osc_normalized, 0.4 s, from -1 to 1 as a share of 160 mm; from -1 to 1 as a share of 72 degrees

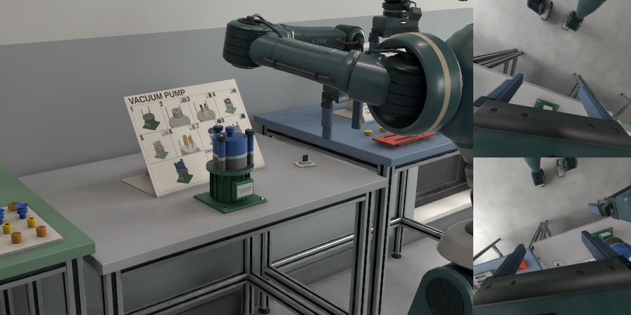R 409 -81 392, 0 0 -100, 0 100 0, 110. L 364 102 264, 0 0 -100, -30 95 0, 110. Base. Camera -760 1018 655, 83 -47 -31, -49 -87 0

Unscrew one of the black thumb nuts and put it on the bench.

[0.000, 0.000, 0.000, 0.000, 0.000, 0.000, -1.00, 0.000, 0.000, 0.000, 0.000, 0.000, 0.000, -1.00, 0.142, -0.080, 0.038]
